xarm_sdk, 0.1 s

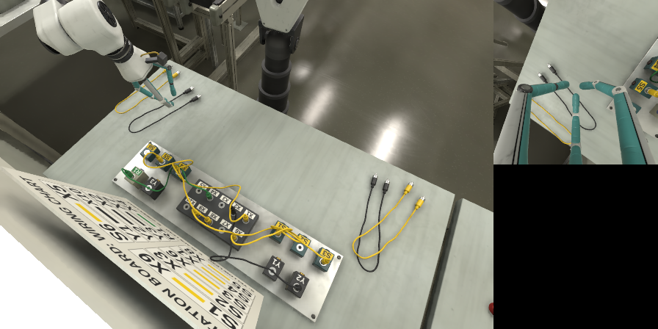R 419 -198 121, -26 9 -96, 96 -11 -27, 22, tips 0 -22 199, 13 8 199, -13 8 199. Base. Camera 772 259 688, -40 -22 -89, -45 89 -2
arm.set_servo_cartesian([419.2, -197.6, 121.0, -164.3, -3.5, 82.3])
arm.set_gripper_position(107)
arm.move_thumb(0.0, -21.7, 199.3)
arm.move_index(13.1, 7.9, 199.4)
arm.move_middle(-13.1, 8.0, 199.1)
base.move(0.0, 0.0, 0.0)

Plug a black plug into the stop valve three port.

arm.set_servo_cartesian([395.2, -203.9, 104.8, -153.3, -3.7, 76.6])
arm.set_gripper_position(108)
arm.move_thumb(0.0, -21.2, 199.3)
arm.move_index(12.3, 8.6, 199.5)
arm.move_middle(-12.9, 7.9, 199.1)
base.move(0.0, -0.2, 0.0)
